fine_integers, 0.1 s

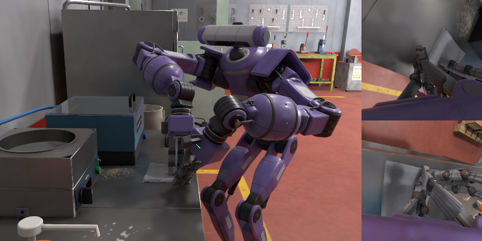R 670 187 19, 30 30 -90, 64 64 43, 0. L 715 241 21, 17 -50 -85, 0 -86 50, 0. Camera 1348 853 425, -69 -68 -25, -70 71 1
66955,18739,1884,11186,26892,6036,0,71525,24085,2139,26043,595,2207,0

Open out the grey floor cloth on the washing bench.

64976,16631,1783,11197,26920,6011,0,71525,24072,1674,26091,588,2249,25
